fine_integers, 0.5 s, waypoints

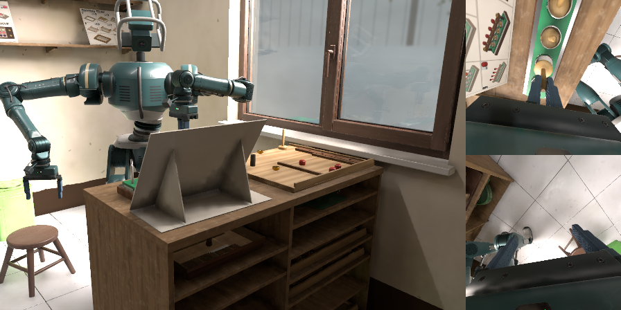R 281 -381 683, 0 0 -100, 0 -100 0, 110. L 473 175 954, 0 0 -100, -82 -58 -1, 11. Base. Camera 1866 144 1244, -96 14 -25, 15 99 2
28101,-38052,68298,-31414,11,11,11000,47268,17485,95371,-27861,14408,-25,1082,0,0,0

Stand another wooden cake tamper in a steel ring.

28202,-38053,68404,-31417,12,-4,11000,47239,17287,93171,-27879,14389,-65,721,-17,23,-1
